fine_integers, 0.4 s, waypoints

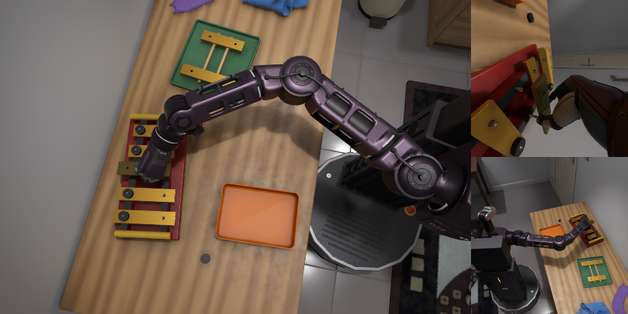R 282 -724 116, 24 -61 -76, 93 37 0, 18, tips 13 17 105, 12 57 106, 5 38 53, -9 36 47, -18 35 43. Base. Camera 337 -442 892, -22 -11 -97, -41 91 -1
28164,-72372,11588,14049,20696,-5190,1818,1291,1665,10470,1210,5734,10565,545,3753,5302,-883,3573,4697,-1803,3475,4275,0,0,0

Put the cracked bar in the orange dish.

32720,-70312,11588,13344,21030,-4942,187,1265,3662,9972,1535,3909,10019,540,3654,5461,-808,3504,4738,-1764,3475,4278,2,-1,-558
